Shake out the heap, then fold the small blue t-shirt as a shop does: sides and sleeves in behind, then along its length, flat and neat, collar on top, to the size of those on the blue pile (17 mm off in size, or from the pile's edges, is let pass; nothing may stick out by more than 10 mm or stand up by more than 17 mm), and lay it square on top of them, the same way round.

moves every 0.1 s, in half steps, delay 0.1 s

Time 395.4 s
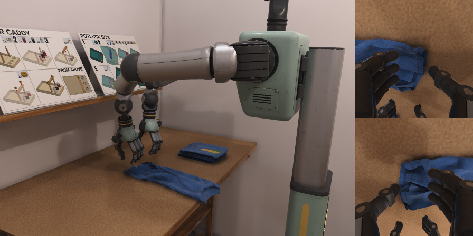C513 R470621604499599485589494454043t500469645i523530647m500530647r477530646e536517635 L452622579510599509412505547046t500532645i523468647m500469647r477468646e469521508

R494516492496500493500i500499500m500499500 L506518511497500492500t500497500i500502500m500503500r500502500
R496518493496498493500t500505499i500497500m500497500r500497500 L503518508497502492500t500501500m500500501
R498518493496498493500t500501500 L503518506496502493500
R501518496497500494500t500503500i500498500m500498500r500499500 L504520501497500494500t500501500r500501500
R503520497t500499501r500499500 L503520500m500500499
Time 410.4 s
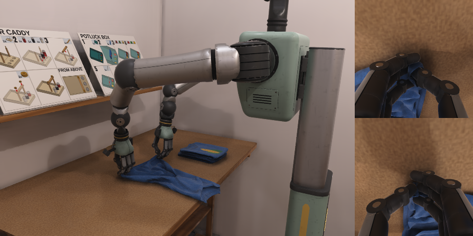C513 R484632619487599492585507448000t500495642i523503644m500512647r477504644e552521651 L447632570502599515423492563000t500503643i523500643m500488648r477501644e467525496

R488490492500502500500 L506490511501498501500
R488490492500504500500 L505490513
R488490489 L505492513501498499500
R488492492499502501500 L506492514501496499500
R488494492499502501500 L506494514
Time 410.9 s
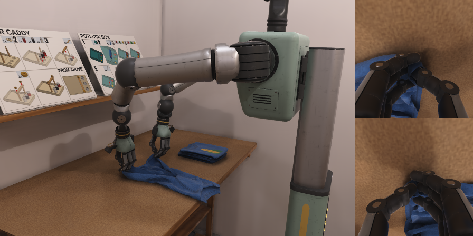C513 R480629617486599492584508446000t500495642i523503644m500512647r477504644e550521649 L448630573502599516422491562000t500503643i523500643m500488648r477501644e467524498

R490494490 L506494514501498501500
R491494489500502503500 L507496512501498501500
R488494489500504503500 L507496512500498500500
R488498489 L506496511501498499500
R487500491499502501500 L507498512503498500500
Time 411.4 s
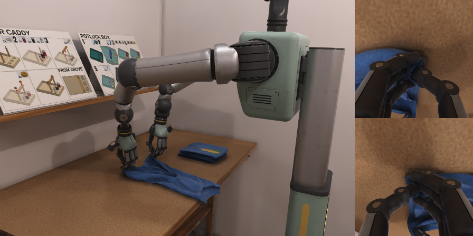C513 R476628614484598492582509444000t500495642i523503644m500512647r477504644e548521647 L449629577501599517421491560000t500503643i523500643m500488648r477501644e468524501

R490500490 L507500512503496500500
R490500488497502500500 L508500515
R490500488 L506500514501498499500
R488502489499502501500 L507500512
R490502490 L509502514501498499500
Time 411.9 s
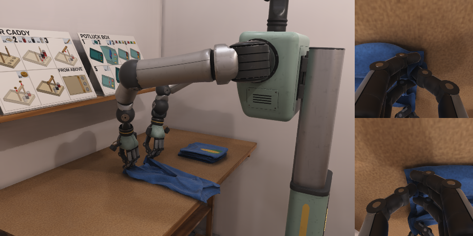C513 R473629612484598490581508442000t500495642i523503644m500512647r477504644e545522645 L451630581502598518419491558000t500503643i523500643m500488648r477501644e469525503

R491502489499502501500 L509502514501498499500
R490502488499502501500 L507502512501498499500
R491504489499502501500 L507502512
R491504489499502501500 L505504513501500499500
R491506492497502503500 L505506513504500498500
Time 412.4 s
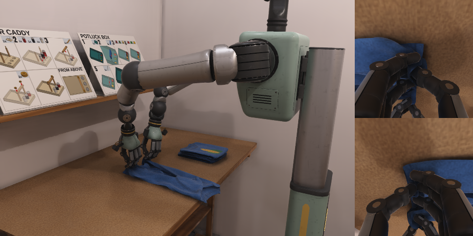C513 R470630609483598489580508441000t500495642i523503644m500512647r477504644e543524642 L452631585503598519418491557000t500503643i523500643m500488648r477501644e470527507

R493508490497500503500e491504489 L507506510
R494508492 L506506508503498500500
R494506492499500501500 L506508508503500497500
R496508493497500503500 L507510507503500497500
R494506495 L506508505
